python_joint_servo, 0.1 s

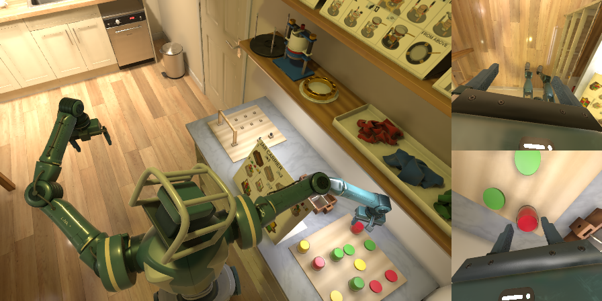R joints 90 76 117 46 71 71 97, -14 -793 81, 0 0 -100, 58 81 0, 58. L joints 114 35 -85 65 100 -115 33, 530 262 418, 0 0 -100, 0 -100 0, 110. Torso joints 473. Base. Camera -290 -24 1274, 58 -20 -79, -31 -95 1
right.servo_j([1.565, 1.323, 2.035, 0.807, 1.238, 1.244, 1.688])
right.gripper.move(0.058)
left.servo_j([1.984, 0.616, -1.483, 1.132, 1.753, -2.005, 0.572])
left.gripper.move(0.110)
torso.move(0.473)
base.move(0.000, 0.000, 0.000)

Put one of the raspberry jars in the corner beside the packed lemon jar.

right.servo_j([1.559, 1.325, 2.059, 0.807, 1.224, 1.230, 1.691])
